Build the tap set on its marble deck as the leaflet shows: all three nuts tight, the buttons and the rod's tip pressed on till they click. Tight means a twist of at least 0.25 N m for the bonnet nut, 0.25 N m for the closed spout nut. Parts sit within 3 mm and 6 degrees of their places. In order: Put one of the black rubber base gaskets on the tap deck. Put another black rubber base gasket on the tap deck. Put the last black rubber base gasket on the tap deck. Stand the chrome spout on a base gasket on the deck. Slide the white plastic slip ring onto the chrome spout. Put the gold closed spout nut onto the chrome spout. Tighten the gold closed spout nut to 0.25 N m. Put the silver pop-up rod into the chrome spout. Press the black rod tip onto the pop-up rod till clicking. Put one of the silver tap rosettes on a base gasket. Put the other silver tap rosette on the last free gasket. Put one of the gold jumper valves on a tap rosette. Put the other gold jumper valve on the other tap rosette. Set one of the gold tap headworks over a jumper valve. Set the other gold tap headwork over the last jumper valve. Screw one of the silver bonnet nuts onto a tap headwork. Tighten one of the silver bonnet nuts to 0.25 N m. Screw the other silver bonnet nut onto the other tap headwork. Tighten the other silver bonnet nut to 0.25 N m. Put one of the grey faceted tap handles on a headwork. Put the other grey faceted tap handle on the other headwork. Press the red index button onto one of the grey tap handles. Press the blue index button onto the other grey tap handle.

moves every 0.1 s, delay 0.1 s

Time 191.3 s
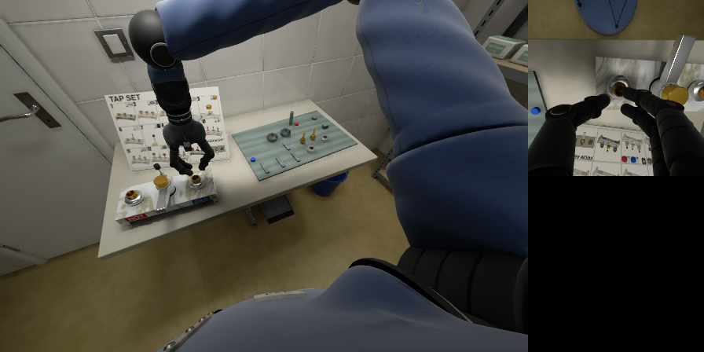C550 R444610358494600496406493467018t500479676i515520678m485519678e550498382

R547506532500499499500m500502500
R552508536t500499500
R553504536501498500500e555508496
R553503535e555506493
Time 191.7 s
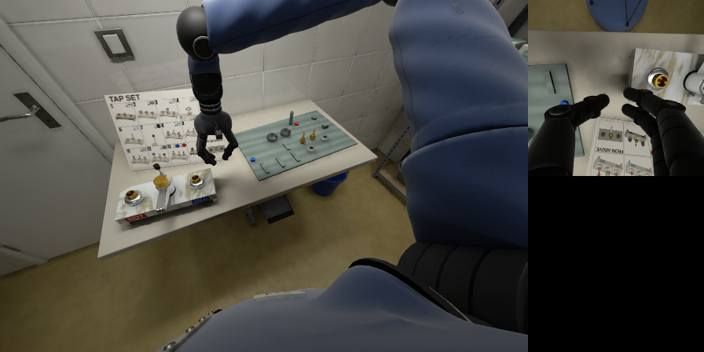C550 R464612371494600495406493466021t500477676i515521678m485521678e570499382

R553502535501498499500e551505491
R553503535500498499500e549507490
R553503536500497499500e547509489
R554503536501497499500e545508487
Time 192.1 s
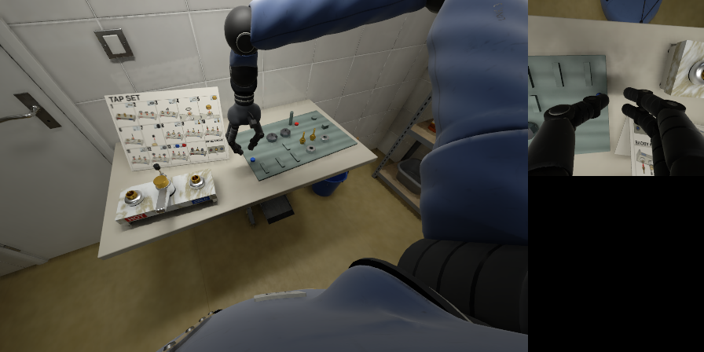C550 R486614386494600495407492463022t500477676i515521678m485521678e592501378

R554503536e542508486
R552502536501498499500e538506486
R554503536501498499500
R553502536501498499500
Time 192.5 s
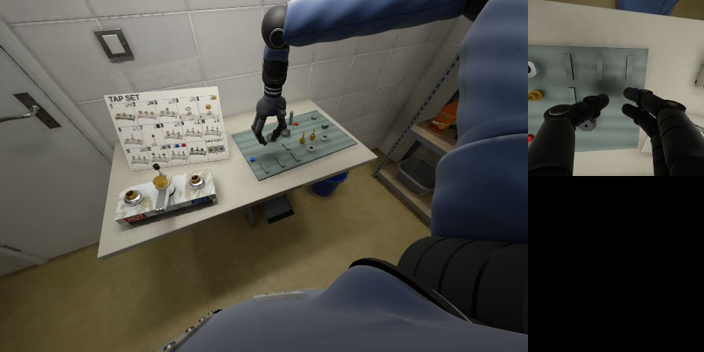C550 R508615402494600495409492459022t500477676i515521678m485521678e610504372

R553502536501498499500e530508487
R553502536501498499500e526506487
R550502534e522507489
R546502530e518507491
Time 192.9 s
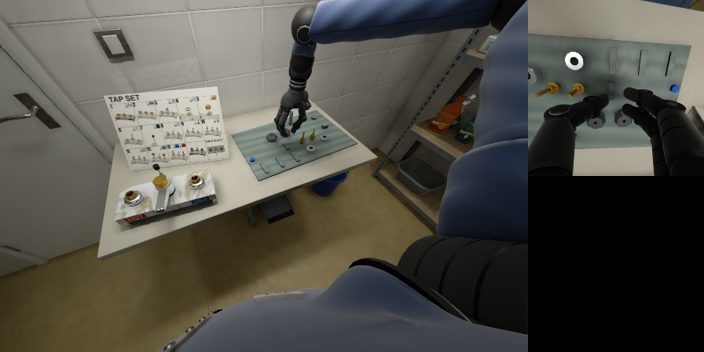C550 R531617417494600495410492457022t500477676i515521678m485521678e624507366

R537502525
R527502518
R517501512501499499500
R507499505
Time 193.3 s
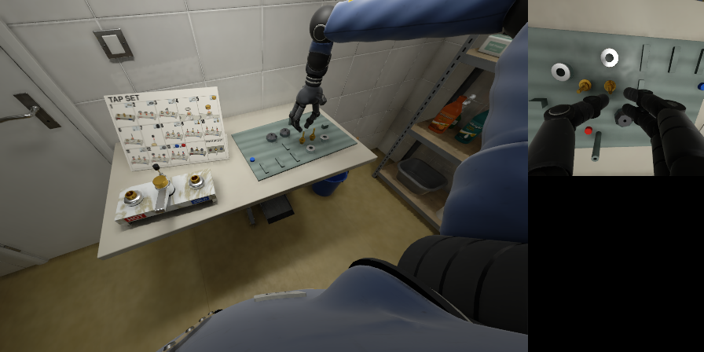C550 R545618427494600495410492457022t500477676i515521678m485521678e630509363

R501498500501500499500
R499498499
hold
hold
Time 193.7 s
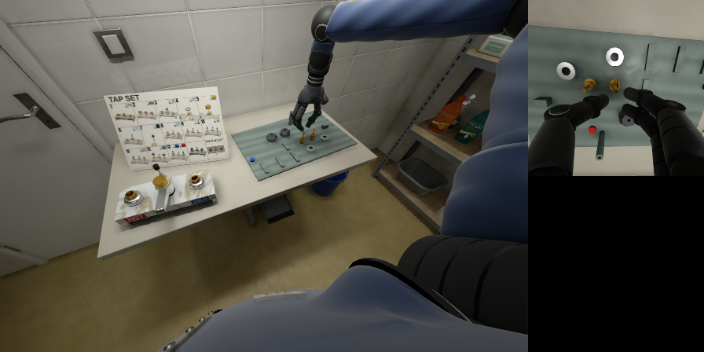C550 R547618428495600496410493456022t500477676i515521678m485521678e631510362

R498508498
R498517497
R498521498
R499517499e498508504
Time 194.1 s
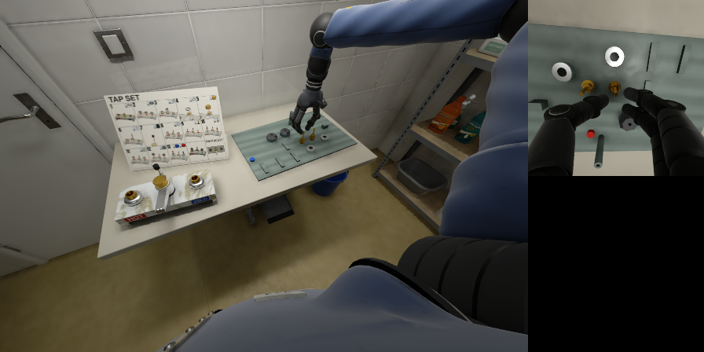C550 R546623428495600496410494456022t500477676i515521678m485521678e630511363

R499511498
R499505498t500504500i500496500m500496500
R499501499t500505500m500495500
Ri500495500m500495500
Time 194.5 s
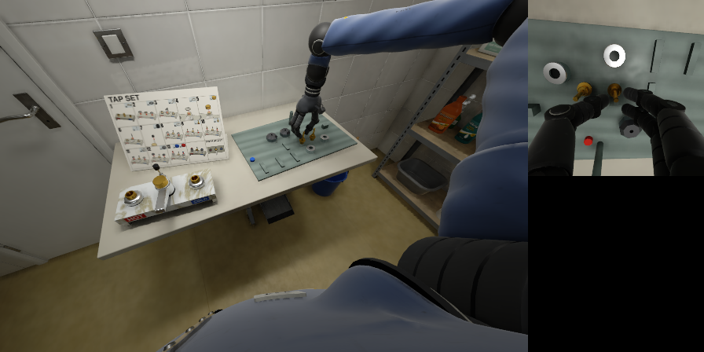C550 R546628428495600496410494456019t500479676i515520678m485520678e630513364

Rt500505500i500495500m500495500
Rt500505500i500495500m500495500
Ri500495500m500495500
Rt500505500i500495500m500495500
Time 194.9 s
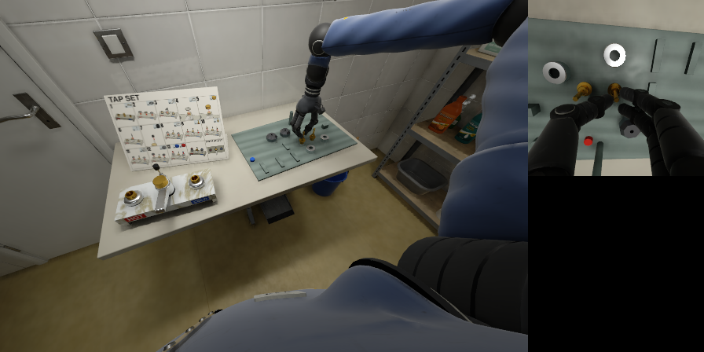C550 R546628428495600496410494456007t500485676i515514678m485514678e630514364

Rt500505500i500495500m500495500
Ri500495500m500495500
Rt500501499i500499499m500499499
Rt500504498i500496498m500498498
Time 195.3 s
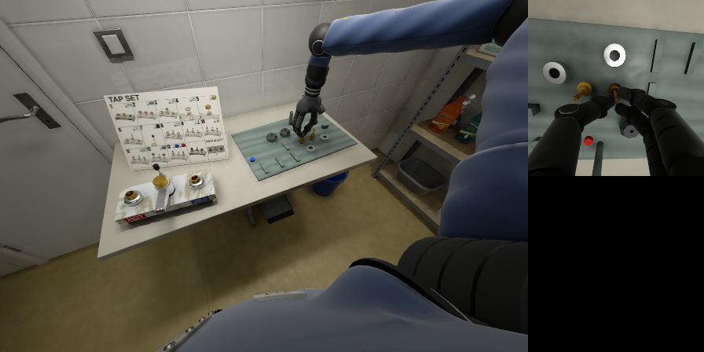C550 R546628428495600496410494456000t500488677i515511679m485508678e630514364

Rt500508496i500494497m500496497
Rt500509496i500492497m500495498
R500497498
R500495498m500497499
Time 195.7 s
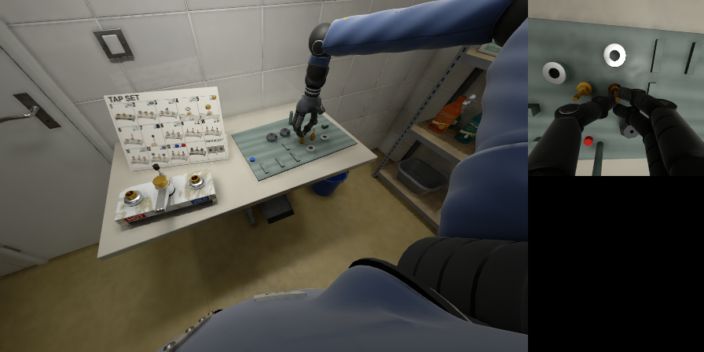C550 R546628428495600496410494456000t500490676i515511678m485505676e630514364

R499490499i500491496
R499485499
R499482499
R497482498
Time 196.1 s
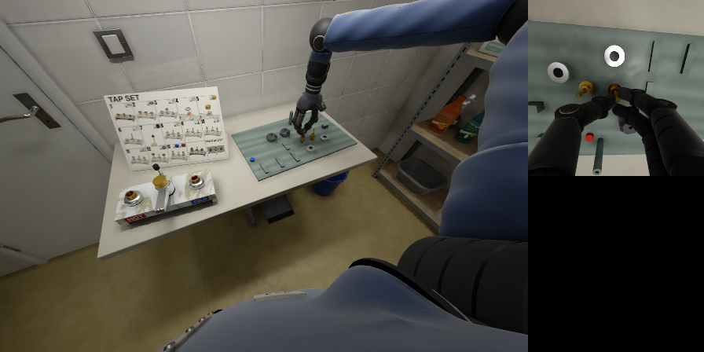C550 R546624428495600496410494456000t500490676i515511678m485504676e631512364

R487485492
R474488484e489493505
R460488477e481491509
R451485472e477490511
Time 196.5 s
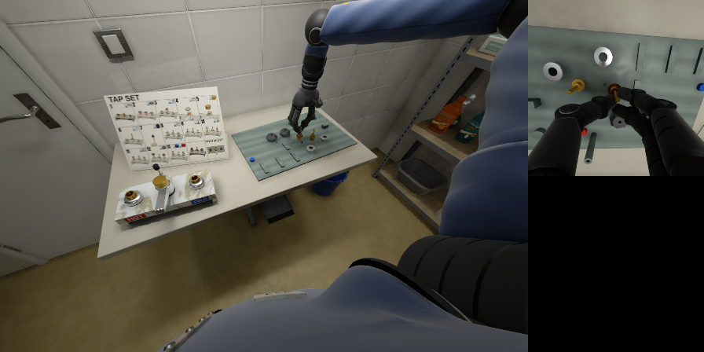C550 R539619424495600496410494456000t500490676i515511678m485504676e628510364

R445483468499501500500e473490513
R443483467e467480511
R442484466e463474509
R443484466500501500500e463478509
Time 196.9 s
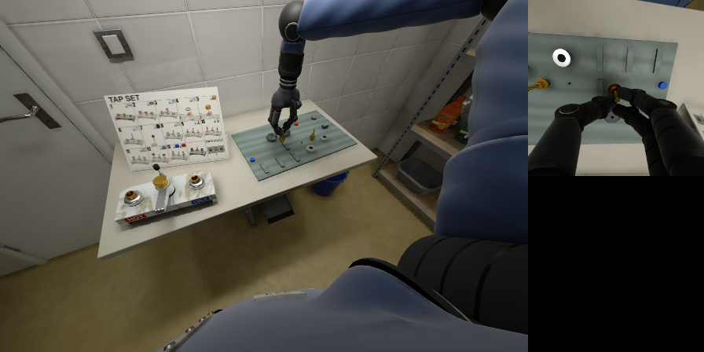C550 R517613411496600496410494457000t500490676i515511678m485504676e617503368

R443483466500502501500e464486510
R443483467499502501500e463490511
R444484467e461491511
R442483467499501501500e457490510
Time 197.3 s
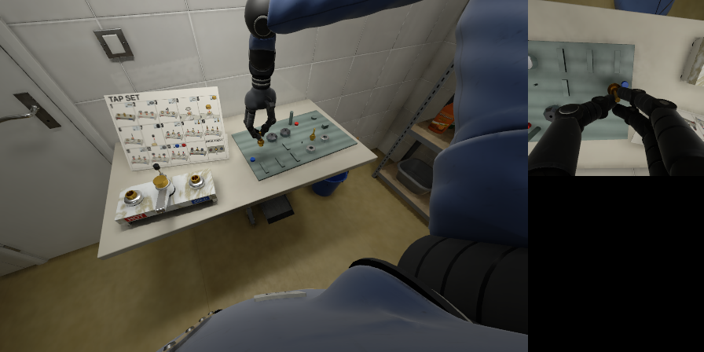C550 R494607398495600496409494459000t500490676i515511678m485504676e601494372

R442483466500502501500e456490508
R443483466500502500500e454491507
R443484466499502500500e453492506
R443484467499502501500e452492504
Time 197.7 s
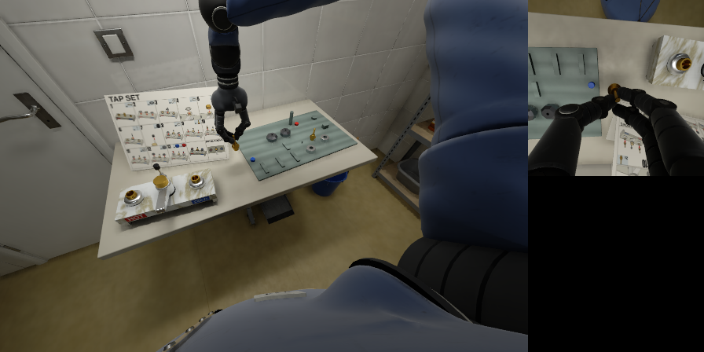C550 R470600384496600497408495461000t500490676i515511678m485504676e581489375

R443484467e452492502
R444483466500501501500e450492500
R443483466500502501500e448493498
R443483466e447493495
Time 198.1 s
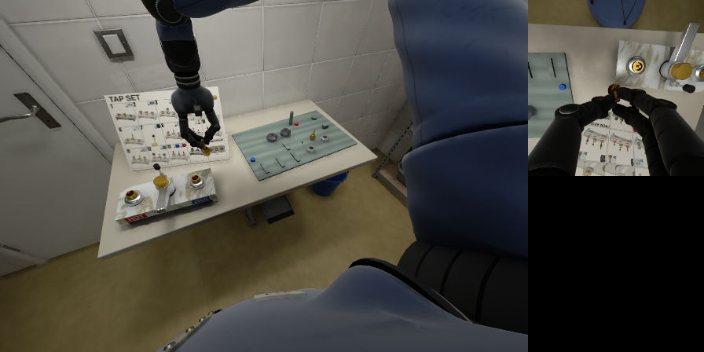C550 R447594371495600496407494464000t500490676i515511678m485504676e559484376

R444484467499502500500e447495493
R443485466e446495491
R442488466500501501500e445497490
R442493466500501501500e445500489
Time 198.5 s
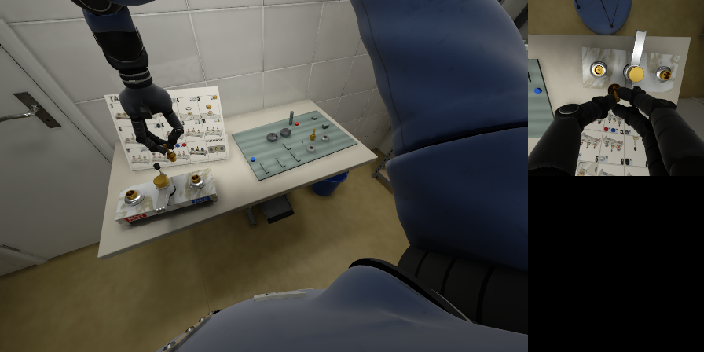C550 R424588358496600496406495466000t500490676i515511678m485504676e536480372

R444506466e445508490
R448519468e446516492
R455526473e451520494
R463526478e460520495
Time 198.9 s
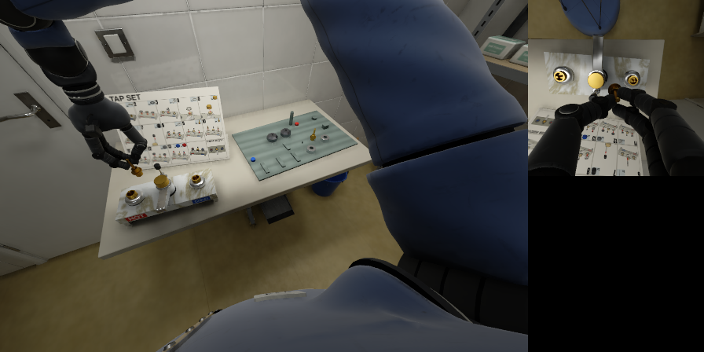C550 R402593345496600496406495467000t500490676i515511678m485504676e513482367

R473522483e470518496
R482516488e481514498
R491507495
hold
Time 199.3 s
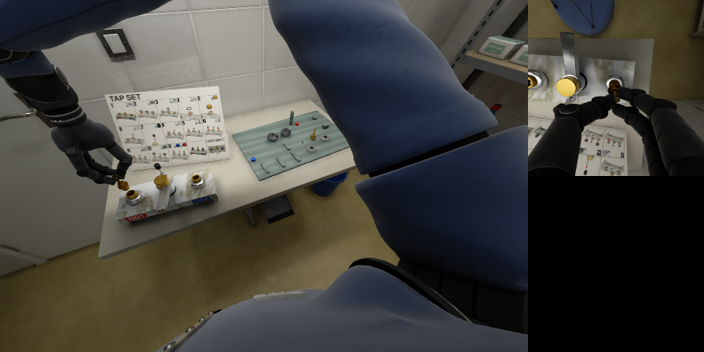C550 R391601339495600496406494467000t500490676i515511678m485504676e499488365

hold
hold
hold
hold
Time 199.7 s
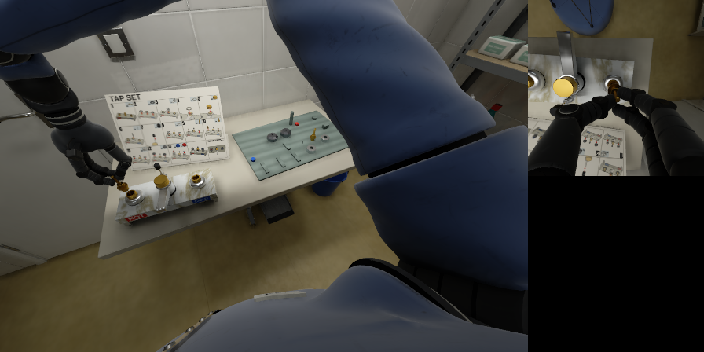C550 R391601339495600496406494467000t500490676i515511678m485504676e498489365

hold
R501499499500501500500t500506498i500490496
hold
hold
hold
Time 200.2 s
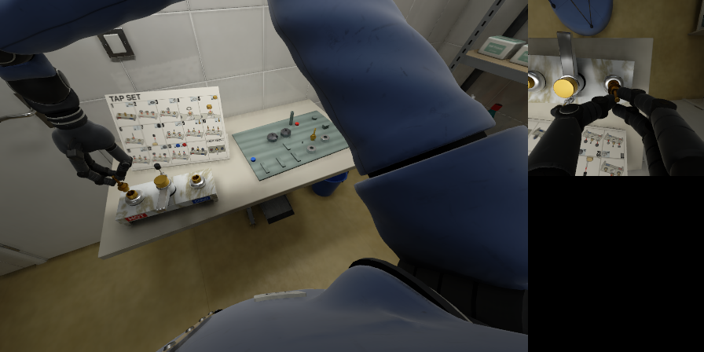C550 R391601339495600496406494468000t500490676i515511678m485504676e499489365

hold
R500501500500500501500
R500503501
R500504502499500502500
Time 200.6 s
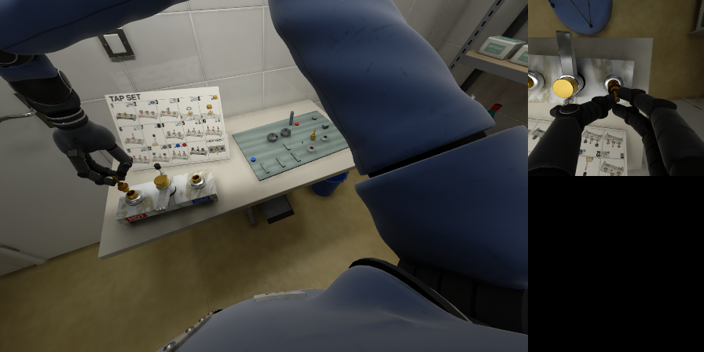C550 R391602339494600496406493468000t500490676i515511678m485504676e499490366

R500504501
R500505500
R500505499
R500505499
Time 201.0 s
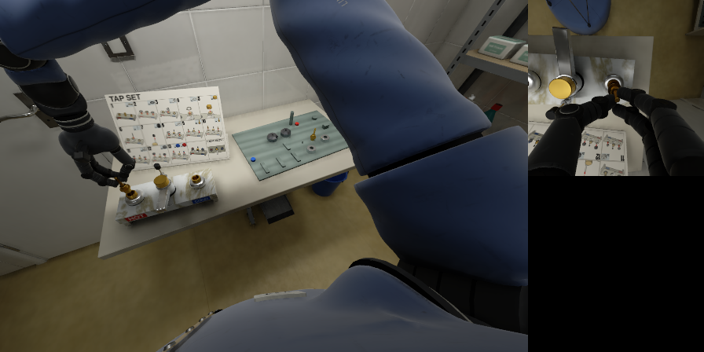C550 R391604340492600495406491468000t500490676i515511678m485504676e500492367

R500505499
R500505499
R500504498
R499504498
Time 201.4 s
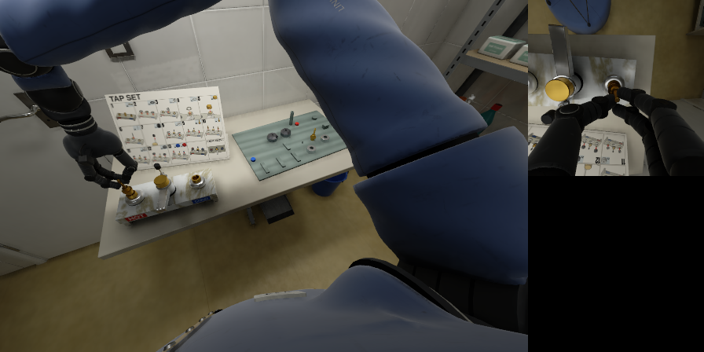C550 R391607340493600495406491468000t500490676i515511678m485504676e500494368

R499504499
R500505499
R500505499
R500505499
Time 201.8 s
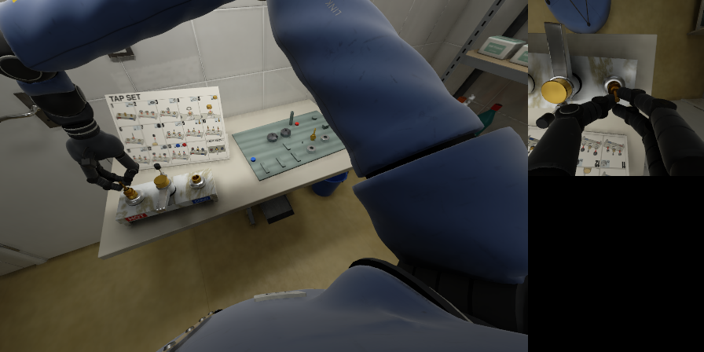C550 R391609340493600495406491468000t500490676i515511678m485504676e500495369

R500504499
R500502498
hold
hold
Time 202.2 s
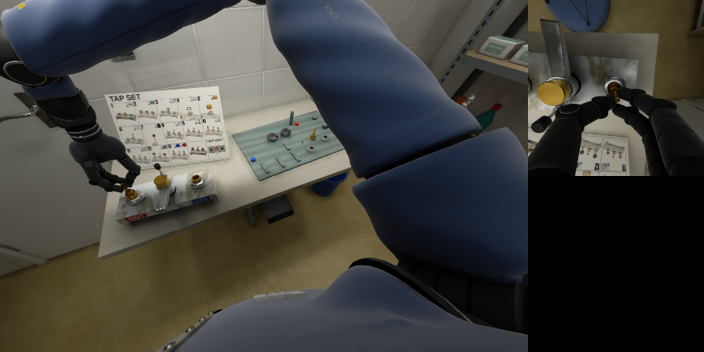C550 R391611340492600495406491468000t500490676i515511678m485504676e499497369

hold
Rt500503499i500495498m500499500
Rt500499500i500499500m500499500
Rt500498500i500502500m500502500
Rt500497500i500503500m500503500
Rt500496500i500504500m500505500
Rt500492500i500508500m500510501
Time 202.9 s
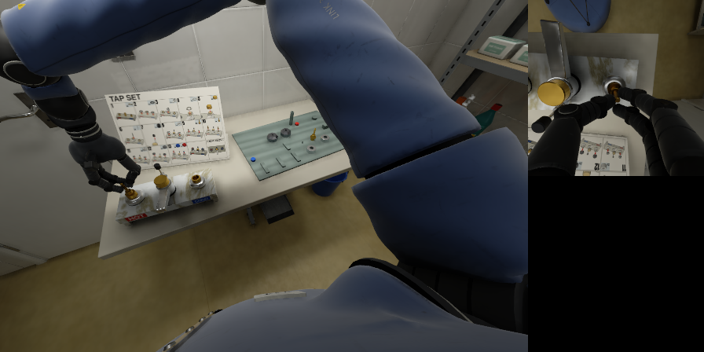C550 R391611340492600495406491468000t500488676i515513678m485505676e499497369

Rt500491500m500512501
Rm500510502
Rm500507501
Rm500504501
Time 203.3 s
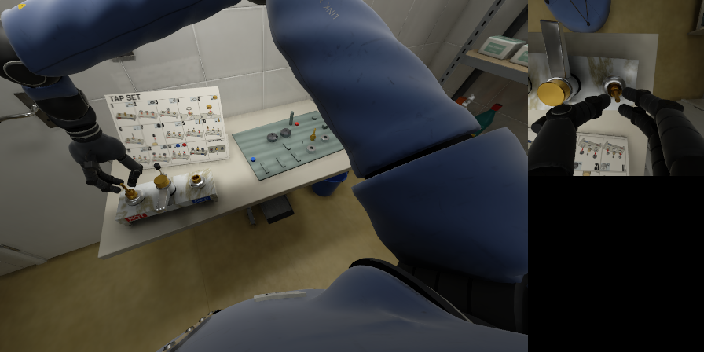C550 R391611340492600495406491468017t500479676i515520678m485517677e499497369

R500495499
R500488499e501492497
R499482499
R499480499
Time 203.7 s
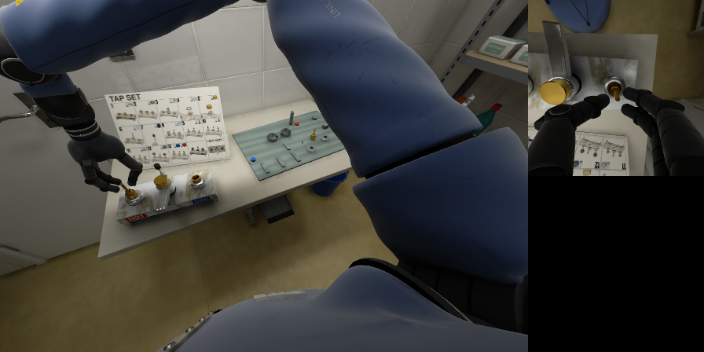C550 R391609340492600495406491468020t500478676i515521678m485520678e500495368

R505478502
R514475507
R527478515t500499500i500501500m500501500
R541487523e542490511
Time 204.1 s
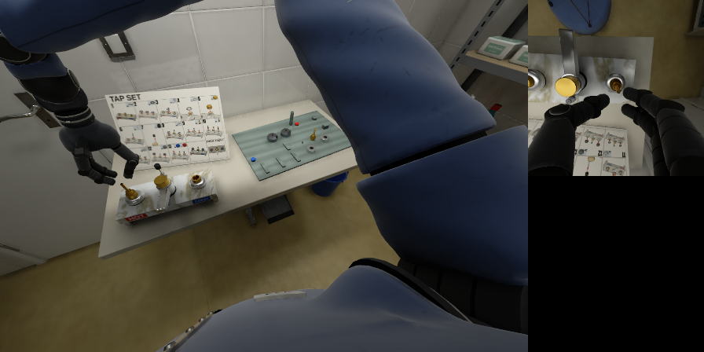C550 R394600341492600495406491468020t500478676i515521678m485520678e504490368

R552494529500499499500e552493515
R556497530e555497515
R557500531500499499500e557500514
R556503531e557502512
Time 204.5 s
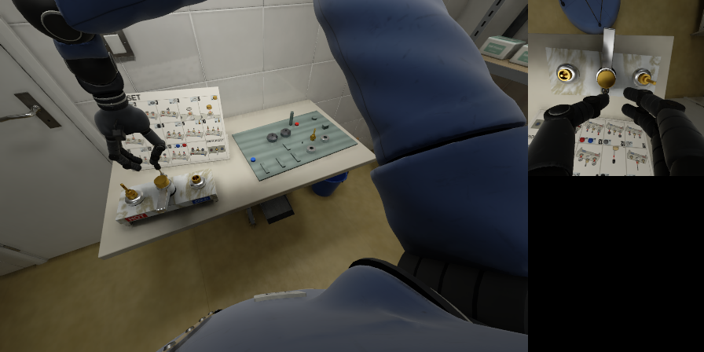C550 R413597352492600495406491467022t500477676i515521678m485521678e524487373

R555505531500499499500e555504510
R556506531501498499500e555505508
R555507531e554506505
R556507531500499499500e554507503
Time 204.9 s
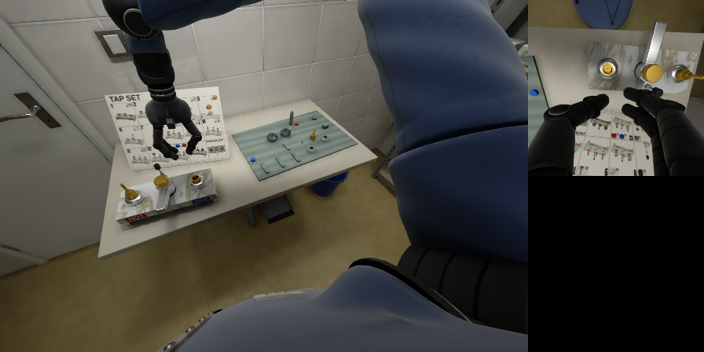C550 R437599365492600495407491465022t500477676i515522678m485521678e548488378

R556507530500498499500e553507501
R555507530e551506498
R555508530501498499500e549507496
R555508531e548509495
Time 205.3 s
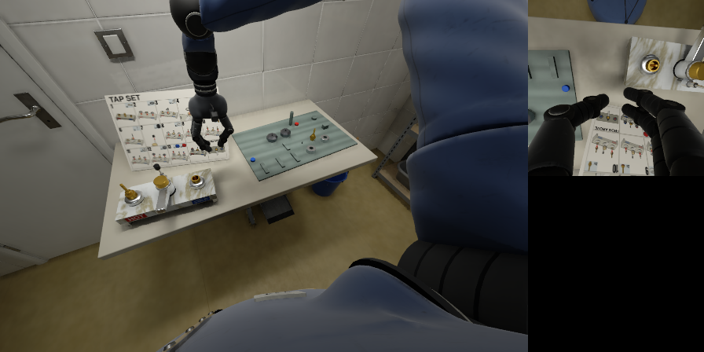C550 R460603378492600495408491463022t500477676i515522678m485521678e571490378

R555507531501499499500e547510494
R555507530501498499500e545509492
R556507531e544509490
R556507530501499498500e541510490
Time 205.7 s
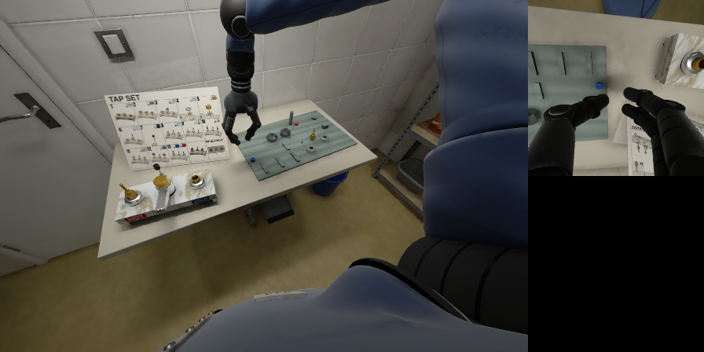C550 R484606392493600495409491461022t500477676i515522678m485521678e592493375

R555507530501498498500e540510489
R555507530e538510488
R555507530500499499500e536511488
R556507531500499499500e534511488
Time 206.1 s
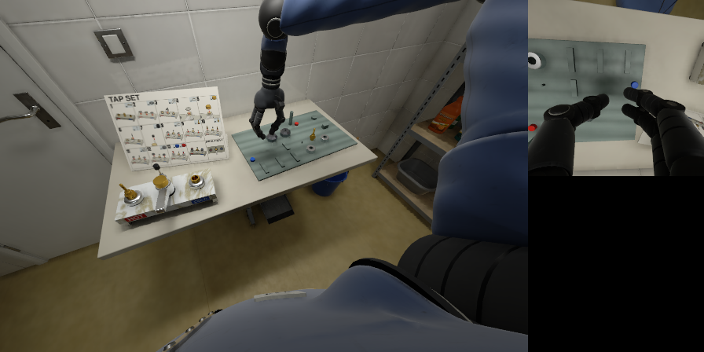C550 R507610405494600495409492458022t500477676i515522678m485521678e609497370

R555507531501499499500e530510488
R556507530501499499500e528510488
R556507530501499499500e526511489
R555506530501499499500e523511490
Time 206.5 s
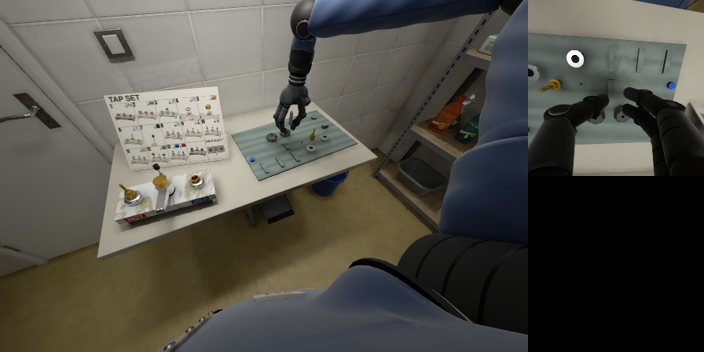C550 R530614418494600495410492457022t500477676i515522678m485521678e623501364

R552507528e518510492
R546506525e514509494
R536504520e509507496
R526503514
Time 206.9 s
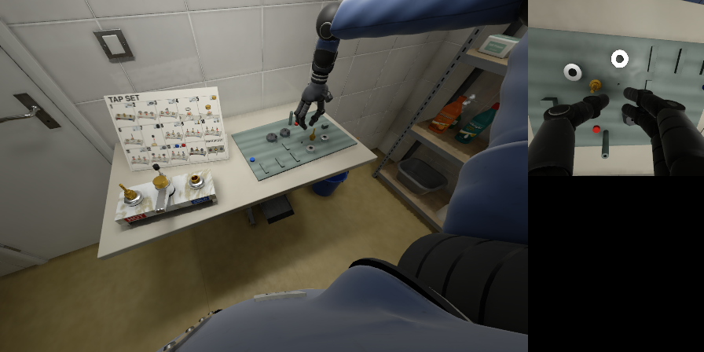C550 R552617430494600495411492456022t500477676i515522678m485521678e632505360

R515501508
R505500503
R500499500
hold
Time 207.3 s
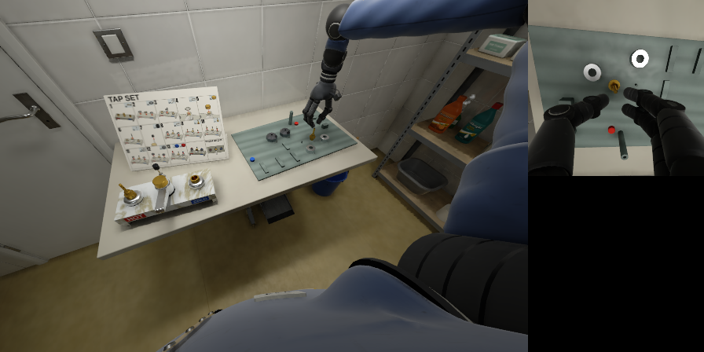C550 R560618435494600495411492456022t500477676i515522678m485521678e634506359

hold
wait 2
R498498499
R498497499
hold
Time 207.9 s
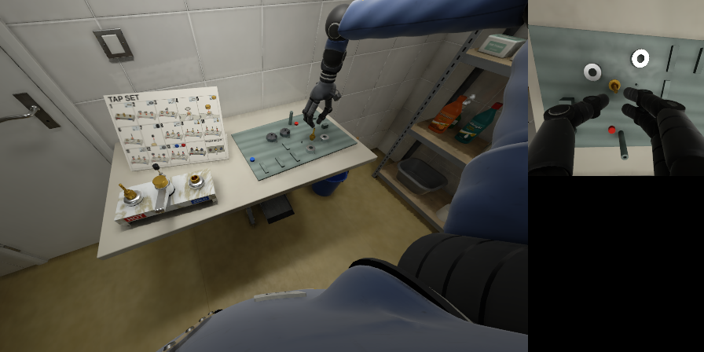C550 R560618435494600495410493456022t500477676i515522678m485521678e634506359

hold
hold
R499508497
R499518497501500499500
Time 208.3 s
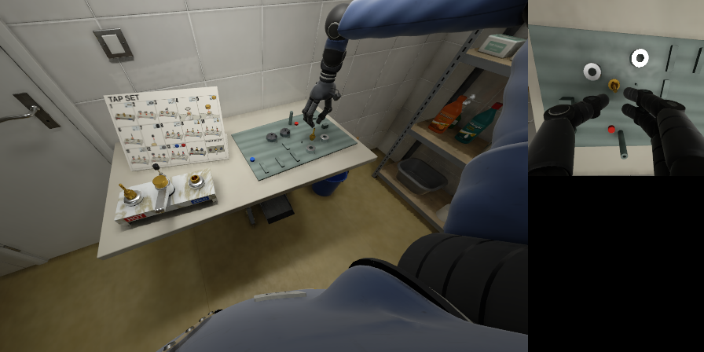C550 R560618435494600495410493456022t500477676i515522678m485521678e633506359

R500521497
R500516498
R499511498
R499507498t500503500i500495500m500497500
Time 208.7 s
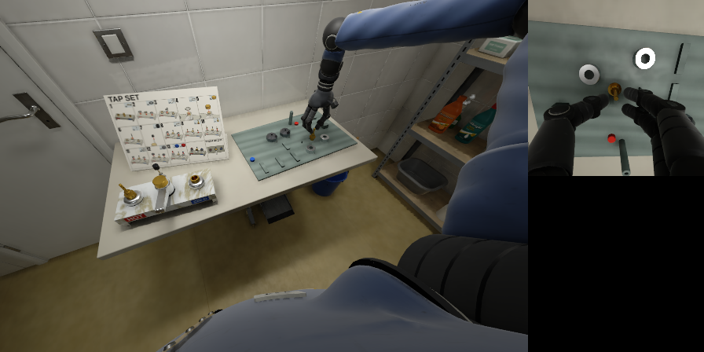C550 R560627434495600496410494456022t500477676i515522678m485521678e634510360

Rt500504500m500496500
Ri500495500m500496500
Rt500504500i500494499m500496500
Rt500504500i500494499m500496500
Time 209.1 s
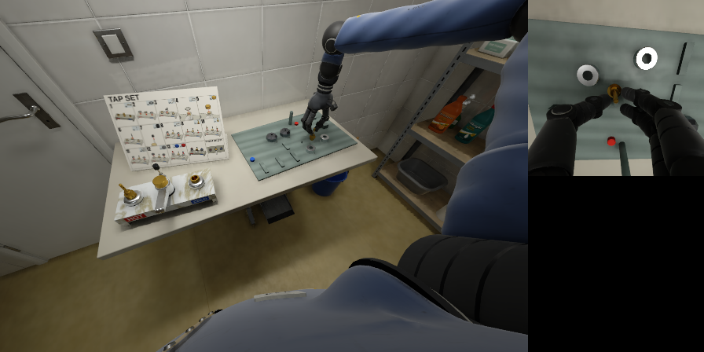C550 R560628434495600496410494456014t500481676i515517678m485518678e634511361

Rt500504500i500495500m500496500
Rt500504500i500496500m500496500
Rt500504500i500496500m500496500
Rt500504500i500495500m500496500
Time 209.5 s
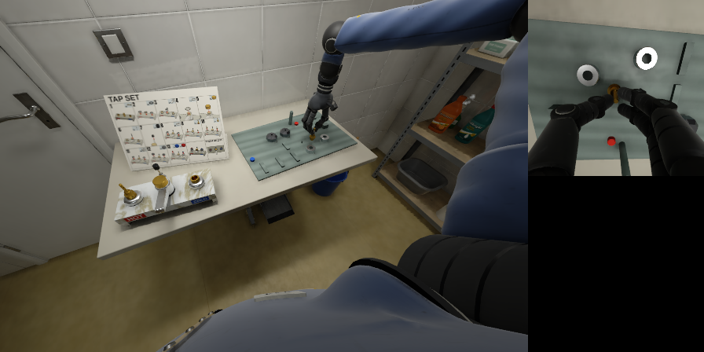C550 R560628434495600496410494456004t500485676i515511678m485513678e634511361

Rt500499500m500495500
Ri500501500m500495500
R499498499t500503499i500498499m500499500
R499496499t500508497i500496498m500498498
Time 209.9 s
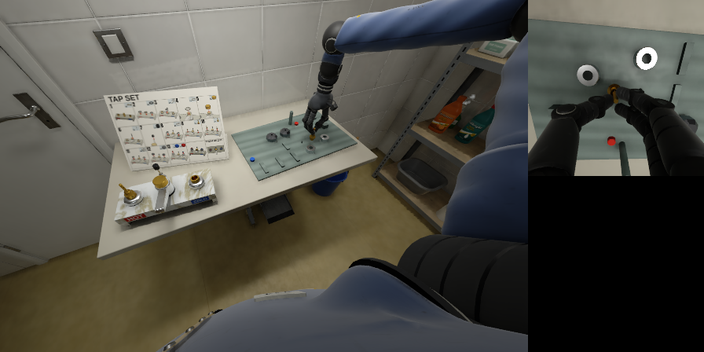C550 R560628434495600496410494456001t500485677i515509678m485508678e634511361

R500490499t500510497i500493497m500497498e498495500
R500485499i500492497
R499481499t500505498m500499499
R497482497t500503499i500493497
